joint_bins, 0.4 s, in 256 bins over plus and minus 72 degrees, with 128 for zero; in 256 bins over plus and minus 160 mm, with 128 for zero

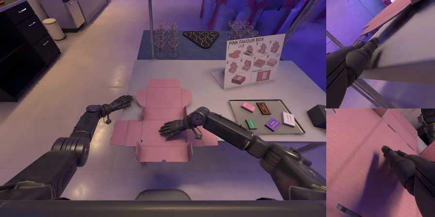R joints 34 36 -61 96 68 -58 -43, 429 -71 774, 1 -5 -100, 9 100 -5, 25, tips 47 87 63, 22 120 81, 4 130 84, -15 122 82, -33 103 72. L joints 36 18 -6 31 93 -51 -97, 629 247 743, 33 -32 -89, -66 60 -46, 24, tips 46 -87 62, 23 -120 81, 3 -129 86, -15 -122 82, -34 -103 71. Torso joints 752. Base. Head 0 53. Camera 126 1 1414, 60 0 -80, 0 -100 0

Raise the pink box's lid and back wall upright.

128 128 128 128 128 128 128 33 128 128 128 128 128 128 128 128 128 128 128 128 128 128 128 120 120 122 146 118 141 144 79 128 128 128 128 128 128 128 128 128 128 128 128 128 128 128 128 128 128 128 128 128
